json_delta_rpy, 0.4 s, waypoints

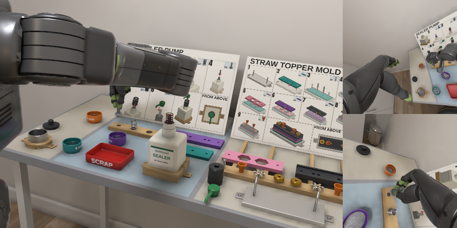R 630 -228 94, 0 0 -100, 82 57 0, 2, tips 15 38 124, 24 54 125, 6 56 126, -10 43 56, -22 42 51. L 498 -81 471, 0 0 -100, -100 0 0, 96, tips 15 12 123, 21 -106 124, 4 -106 125, -13 -107 122, -28 -104 102. Camera -523 -413 516, 93 0 -36, 2 -100 5

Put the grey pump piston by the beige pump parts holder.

{"right": {"position": {"x": 0.0, "y": 0.0, "z": -20.1}, "rotation": {"roll": 0.0, "pitch": -0.3, "yaw": -0.1}, "grip": 0.00, "thumb": {"thumb_x": 0.0, "thumb_y": 8.0, "thumb_z": -2.0}, "index": {"index_x": -1.0, "index_y": -4.0, "index_z": -1.0}, "middle": {"middle_x": 0.0, "middle_y": -6.0, "middle_z": -2.0}, "ring": {"ring_x": -0.3, "ring_y": -0.6, "ring_z": 0.1}, "little": {"little_x": 0.6, "little_y": -0.5, "little_z": 0.4}}, "left": {"position": {"x": -0.2, "y": -0.2, "z": 0.0}, "rotation": {"roll": 0.0, "pitch": -0.1, "yaw": 0.0}}}
